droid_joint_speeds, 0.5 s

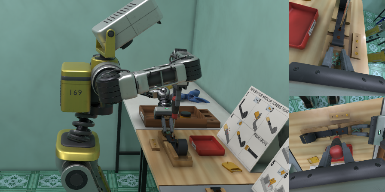R joints 103 -8 -92 79 -77 89 81, 369 127 1018, 0 0 -100, -10 100 0, 28. L joints 16 65 -33 103 -67 64 -80, 367 219 853, 1 -77 -64, -100 -1 0, 22. Torso joints 411. Base. Camera -74 -1634 1528, 16 95 -26, 99 -15 6

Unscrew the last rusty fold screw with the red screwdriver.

[-0.09, 0.00, 0.10, 0.00, -0.12, 0.09, -2.17, 0.83, 0.00, 0.00, 0.00, 0.00, 0.00, 0.00, 0.00, 0.80, 0.000, 0.000, 0.000, 0.000]
